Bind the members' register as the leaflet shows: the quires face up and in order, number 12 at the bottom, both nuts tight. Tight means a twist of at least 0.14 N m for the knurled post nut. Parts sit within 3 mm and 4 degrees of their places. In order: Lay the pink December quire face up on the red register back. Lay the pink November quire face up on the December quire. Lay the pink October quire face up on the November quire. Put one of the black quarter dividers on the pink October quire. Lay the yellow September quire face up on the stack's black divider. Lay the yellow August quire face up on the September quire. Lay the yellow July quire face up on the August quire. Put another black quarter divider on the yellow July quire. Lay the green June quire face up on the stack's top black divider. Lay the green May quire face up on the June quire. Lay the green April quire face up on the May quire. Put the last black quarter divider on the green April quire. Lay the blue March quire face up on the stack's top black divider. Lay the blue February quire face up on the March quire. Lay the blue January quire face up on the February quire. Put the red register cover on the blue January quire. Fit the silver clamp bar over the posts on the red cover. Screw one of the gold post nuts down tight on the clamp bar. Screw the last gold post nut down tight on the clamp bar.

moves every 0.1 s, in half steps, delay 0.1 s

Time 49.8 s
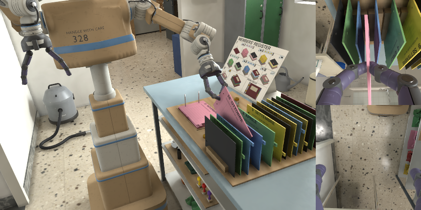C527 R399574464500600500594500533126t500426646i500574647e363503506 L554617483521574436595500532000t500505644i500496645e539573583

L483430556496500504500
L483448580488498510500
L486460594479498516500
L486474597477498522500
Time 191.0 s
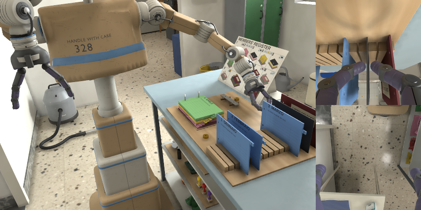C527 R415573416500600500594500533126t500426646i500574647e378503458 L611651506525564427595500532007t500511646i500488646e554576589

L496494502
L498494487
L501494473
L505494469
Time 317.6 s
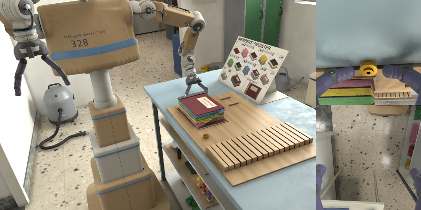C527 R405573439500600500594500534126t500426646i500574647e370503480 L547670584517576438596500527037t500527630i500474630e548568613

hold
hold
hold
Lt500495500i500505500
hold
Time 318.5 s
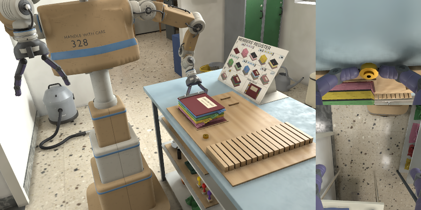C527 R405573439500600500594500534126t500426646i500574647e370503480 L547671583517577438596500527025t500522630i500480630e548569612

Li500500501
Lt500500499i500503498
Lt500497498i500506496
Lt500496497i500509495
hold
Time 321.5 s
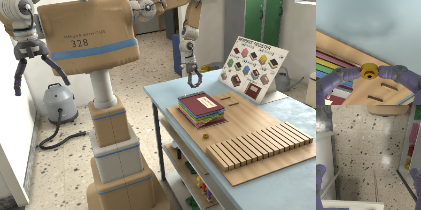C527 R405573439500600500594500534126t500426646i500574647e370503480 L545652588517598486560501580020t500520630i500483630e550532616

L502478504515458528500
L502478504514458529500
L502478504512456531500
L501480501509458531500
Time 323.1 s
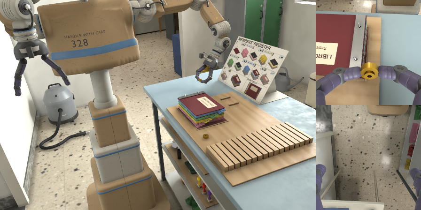C527 R405573439500600500594500534126t500426646i500574647e370503480 L547640573443578472456500590020t500520629i500484630e553540612

L510502422482476525500
L510504416482478525500
L511506415482480525500
L511508415481480523500
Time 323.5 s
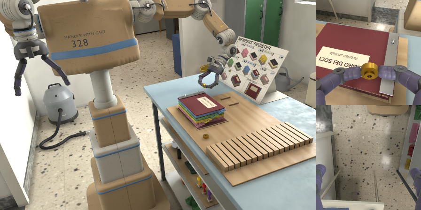C527 R405573439500600500594500534126t500426646i500574647e369503480 L550641554435559452440499580020t500520629i500484630e554556603

L510510413479480522500
L509510415479482519500e486574451
L509512420482484516500
L508516430484484515500
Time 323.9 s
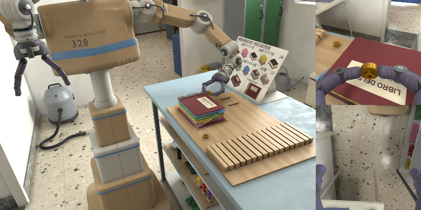C527 R405573439500600500594500534126t500426646i500574647e369503480 L553643537434543438431499573020t500520629i500484630e552567596

L504522452488488510500
L501524473493492504500
L498516490
L496504499499498499500
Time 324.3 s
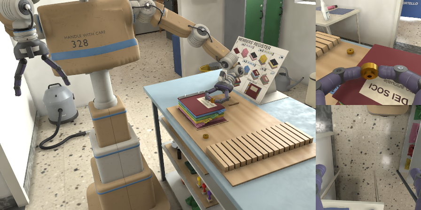C527 R405573439500600500594500534126t500426646i500574647e369503481 L555647526436532430426499567020t500520629i500484630e546581583

hold
hold
hold
hold
L494494503
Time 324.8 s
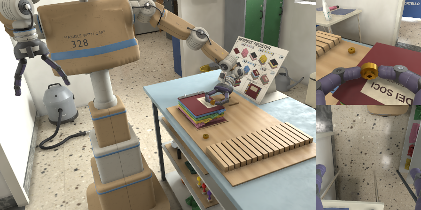C527 R405573439500600500594500534126t500426646i500574647e369503481 L555648525436531429426500567020t500520629i500484630e545583582

L494492503
hold
hold
hold
L496502502
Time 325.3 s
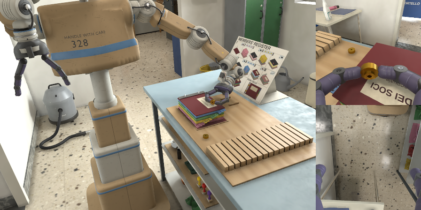C527 R405573439500600500594500534126t500426646i500574647e369503481 L555648525437531429426500567020t500520629i500484630e546582583

L496508502
L496510502
L493506502
L492502503
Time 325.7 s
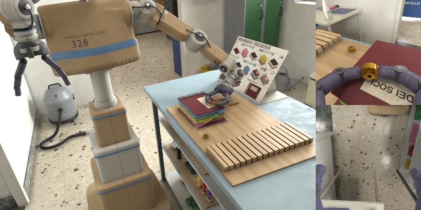C527 R405573439500600500594500534126t500426646i500574647e369503481 L555650525437531429426500567020t500520629i500484630e542586578

L494498503e493508507
Le498504511
hold
hold
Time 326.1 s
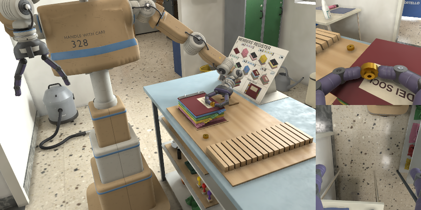C527 R405573439500600500594500534126t500426646i500574647e369503481 L554651526436532430426500567020t500520629i500484630e541588579

hold
hold
Lt500496499i500507497
Lt500499500i500503499
Lt500501500i500499500
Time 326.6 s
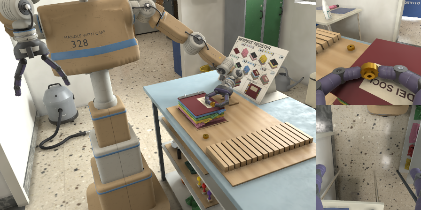C527 R405573439500600500594500534126t500426646i500574647e370503481 L555651525437531429426500567020t500520629i500484630e541588579

Lt500503499i500497500
Lt500505500i500495500
Lt500508500i500490500
L493494502t500505500i500492500
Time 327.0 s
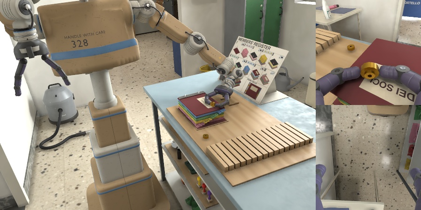C527 R405573439500600500594500534126t500426646i500574647e370503481 L555651526437532429426500567028t500525630i500480631e541588579

Lt500501500i500495500
hold
hold
hold
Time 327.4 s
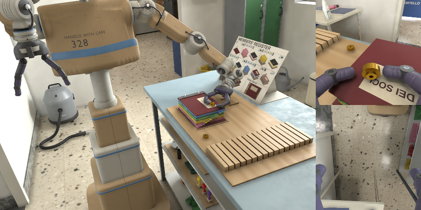C527 R405573439500600500594500534126t500426646i500574647e370503481 L554651526437531429426500567037t500527630i500473631e541588580

hold
L497494500505500494500t500503500i500497500
L494492500512502487500
L493488502519502482500i500497500
L493488502522502479500
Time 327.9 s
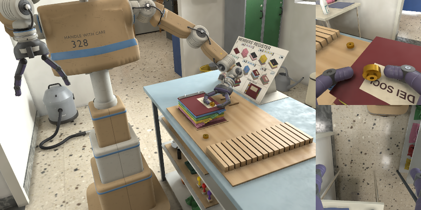C527 R405573439500600500594500534126t500426646i500574647e370503481 L554651525438539432426500568042t500530630i500471631e546581586

L492490503525502477500
L493490504527502474500
L496492504527502474500
L497494503529500475500
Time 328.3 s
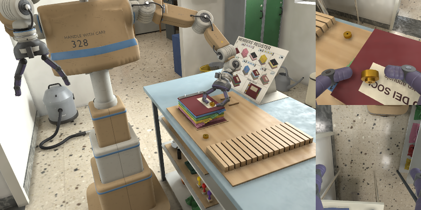C527 R405573439500600500594500534126t500426646i500574647e369503481 L554650525446560442427500568043t500530630i500470631e553565592

L497496503529500475500
L497496503527502474500
L496496502527502474500
L497494500527500474500
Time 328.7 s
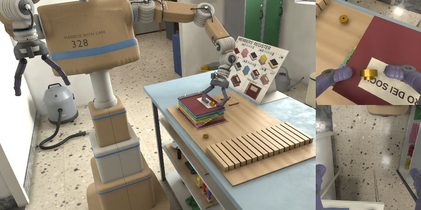C527 R405573439500600500594500534126t500426646i500574647e370503481 L554651526459580456427500568044t500530630i500470631e556556593

L497496500529500475500
L497496500529500475500
L496496499527502474500
L494496500527502474500
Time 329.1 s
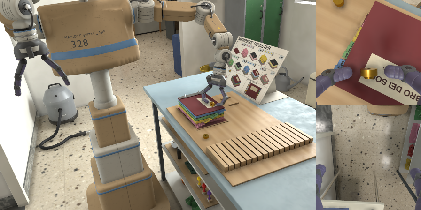C527 R405573439500600500594500534126t500426646i500574647e370503481 L554651527475593473427500568044t500530630i500470631e556554590

L496496502527500474500e500496442
L497496500526498475500
L496498499526500475500
L496498499529500475500
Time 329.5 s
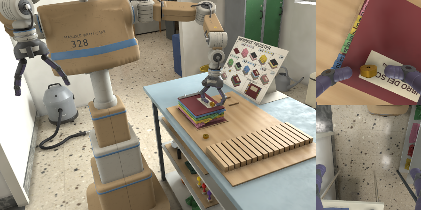C527 R405573439500600500594500534126t500426646i500574647e369503481 L555651527492599491427500568044t500530630i500470631e556552581

L497498500530500474500
L497500500527500474500
L493500502527500474500
L493500502527500474500e463506411
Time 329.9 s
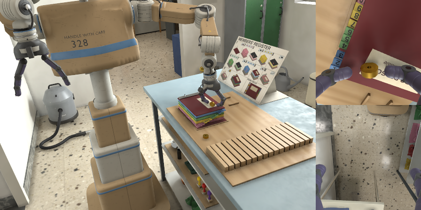C527 R405573439500600500594500534126t500426646i500574647e369503481 L555651528511599512427500569044t500530630i500470631e553554566

L496500502526500475500
L497500500525500477500e452504414
L496500502521498481500
L497496500515498484500e457500438
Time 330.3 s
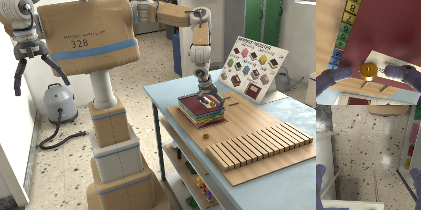C527 R405573439500600500594500534126t500426646i500574647e369503481 L556652528527592529427500569044t500530630i500470631e546555550

L494498503510500490500
L496496502
R496500504
hold
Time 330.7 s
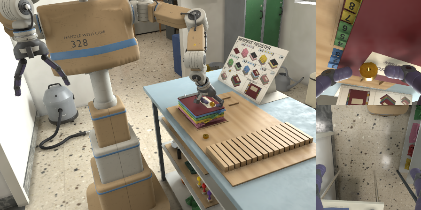C527 R405573439500600500594500534126t500426646i500574647e369503481 L556652528532588534427500569044t500530630i500470631e540555542

hold
hold
L497498503
hold
L500498503
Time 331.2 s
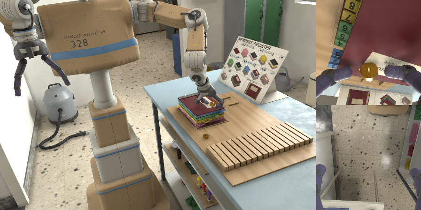C527 R405573439500600500594500534126t500426646i500574647e369503481 L556652528532588534427500569044t500530630i500470631e540555542

hold
hold
hold
L493496502t500493500i500505500
hold
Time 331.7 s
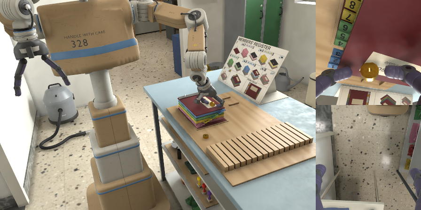C527 R405573439500600500594500534126t500426646i500574647e369503481 L556652528532588534427500569043t500530630i500470631e540555542

L493498502i500505500
Li500505500
Lt500499500i500505500
Lt500504500i500505500
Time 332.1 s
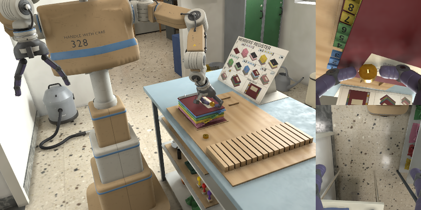C527 R405573439500600500594500534126t500426646i500574647e369503481 L555652528532588534427500569030t500523630i500477631e540555542

Li500505500
Li500505500
Li500505500
Li500505500
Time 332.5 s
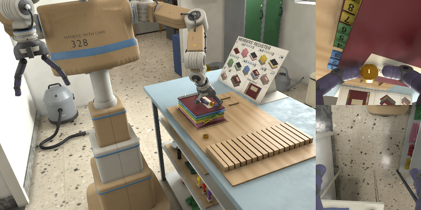C527 R405573439500600500594500534126t500426646i500574647e369503481 L555652528532588534427500569028t500527630i500482631e540555542

Li500505500
Li500505500
Li500505500
Li500505500
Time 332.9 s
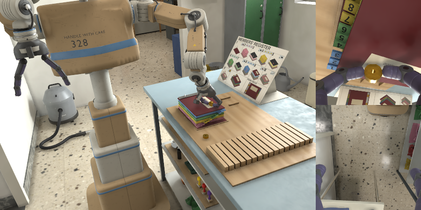C527 R405573439500600500594500534126t500426646i500574647e369503481 L555652528532588534427500569023t500527630i500488631e540555542

Lt500496500i500501499
Lt500493499i500504497
L497494503497500503500t500491498i500507495
L497492503492500506500t500492497i500509494
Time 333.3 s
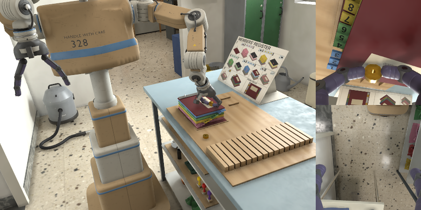C527 R405573439500600500594500534126t500426646i500574647e369503481 L555652528532588534427500569020t500525630i500489631e540555542

L499492501486500512500t500492497i500511494
L500490503481500518500
L497492503479502522500
L497494503477504525500
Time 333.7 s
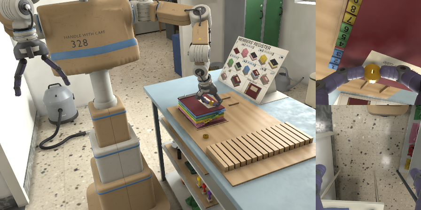C527 R405573439500600500594500534126t500426646i500574647e369503481 L555651528523594524427500569019t500523630i500488631e546553549

L497494503474506525500
L497494503473506526500
L496496502475506526500
L497496500475506526500
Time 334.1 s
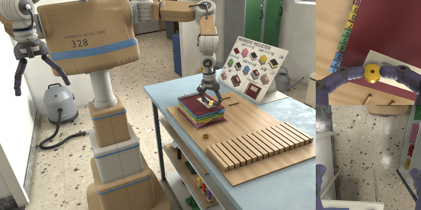C527 R405573439500600500594500534126t500426646i500574647e369503481 L555651528506600506430500572019t500523630i500488631e553550565

L497496500474506528500
L497496503474506528500
L499496504474504528500
L499496501474502528500
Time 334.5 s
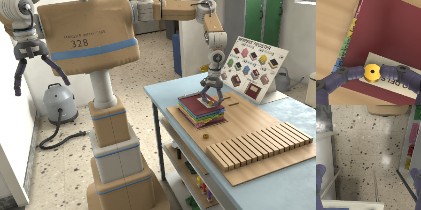C527 R405573439500600500594500534126t500426646i500574647e369503480 L554651527487598488434500575019t500523630i500488631e556550578

L499496501474500528500
L497498503475498526500
L497498503477496528500
L497498503475496529500
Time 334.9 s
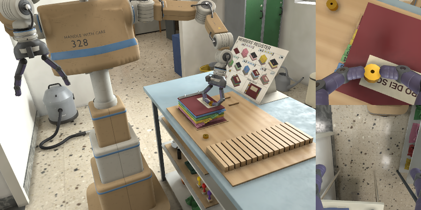C527 R405573439500600500594500534126t500426646i500574647e369503480 L554651527468590471433500574019t500523630i500488631e556552587

L499498501474496528500
L499498501473496526500
L497498503474496525500
L496498502474494525500
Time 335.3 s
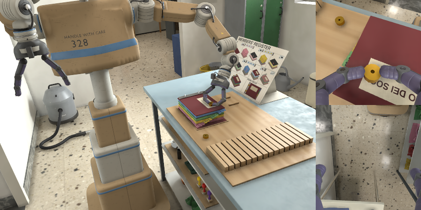C527 R405573439500600500594500534126t500426646i500574647e369503480 L553651526452575455431500573018t500523630i500489631e556556589

L496498502475494526500
L496500502477494525500
L497500503478494521500
L497500503481494518500
